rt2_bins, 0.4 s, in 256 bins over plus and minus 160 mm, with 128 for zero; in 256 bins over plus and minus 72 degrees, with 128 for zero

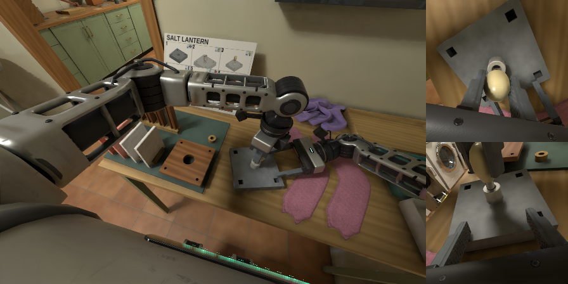R 402 -131 44, -27 88 -39, 96 29 0, 80. L 382 -65 95, 0 0 -100, 90 -43 0, 32. Base. Head 14 52. Camera 112 18 469, 60 15 -79, 24 -97 0

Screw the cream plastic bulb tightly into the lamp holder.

0 128 128 128 128 128 128 70 128 129 127 128 128 128 185 128 128 128 128 128
